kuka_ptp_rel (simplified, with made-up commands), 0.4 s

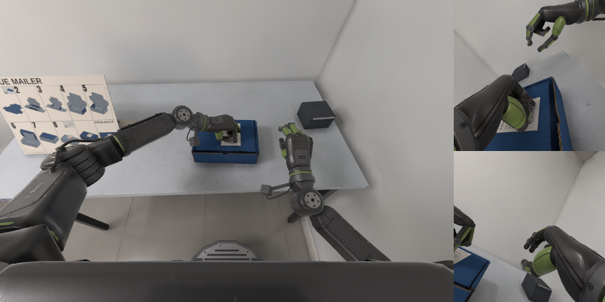R joints -9 35 -29 126 109 40 -88, 461 -183 979, 89 5 -46, 46 -3 89, 23, tips 15 28 124, 24 66 126, 6 65 125, -10 40 66, -22 39 59. L joints 58 27 -76 76 115 -37 -55, 514 -31 888, 1 -43 -90, -26 87 -41, 0, tips 21 -44 80, 17 -47 124, 6 -43 75, -10 -40 66, -23 -38 60. Torso joints 461. Base. Head 0 55. Camera 92 0 1419, 57 0 -82, 0 -100 0

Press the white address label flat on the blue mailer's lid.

R: PTP_REL {A1 -0.15, A2 0.02, A3 -0.01, A4 0.18, A5 -0.13, A6 0.07, A7 0.00}
R: GRIP(22.7)
L: PTP_REL {A1 1.26, A2 1.64, A3 0.01, A4 2.53, A5 -0.66, A6 -0.31, A7 2.42}
L: SET_index({index_x -0.9, index_y -1.0, index_z 0.2})
